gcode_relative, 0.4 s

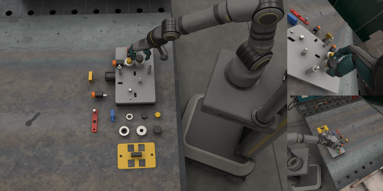R 464 125 102, -1 0 -100, 98 21 -1, 36, tips 12 15 104, 21 63 106, 5 64 106. Base. Camera 216 764 1215, 14 -40 -91, -93 -36 1

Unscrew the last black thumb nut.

G91 G1 X1.3 Y0.0 Z0.4 A-0.2 B-0.2 C-31.3 S36.8
